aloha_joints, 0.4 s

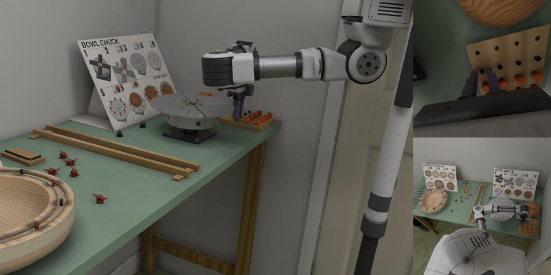R joints -30 82 92 115 -81 -90 97, 638 -212 38, 1 -3 -100, -2 -100 3, 22. Torso joints 669. Base. Camera 92 1239 468, 39 -86 -32, -90 -44 8
[-0.532, 1.424, 1.605, 2.000, -1.416, -1.566, 1.693, 0.20, 0.669, 0.000, 0.000, 0.000]

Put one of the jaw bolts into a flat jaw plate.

[-0.534, 1.417, 1.615, 2.000, -1.405, -1.560, 1.694, 0.00, 0.669, 0.000, 0.000, 0.000]
